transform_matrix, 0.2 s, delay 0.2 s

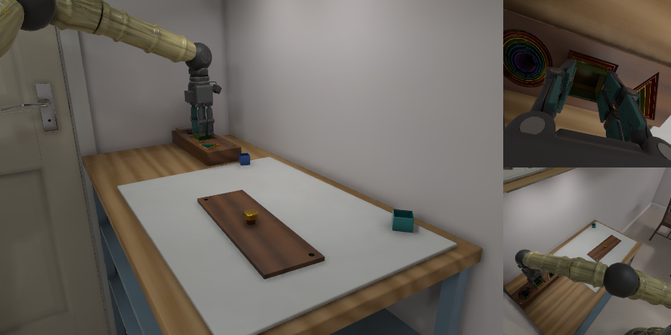R 947 -250 74, 0 0 -100, -50 -86 0, 44. Base. Camera -43 -1012 358, 82 48 -32, 50 -87 -2
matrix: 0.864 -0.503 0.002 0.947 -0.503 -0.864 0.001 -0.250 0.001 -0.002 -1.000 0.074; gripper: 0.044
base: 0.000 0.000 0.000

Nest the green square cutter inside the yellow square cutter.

matrix: 0.864 -0.503 0.003 0.947 -0.503 -0.864 0.001 -0.251 0.002 -0.002 -1.000 0.064; gripper: 0.040
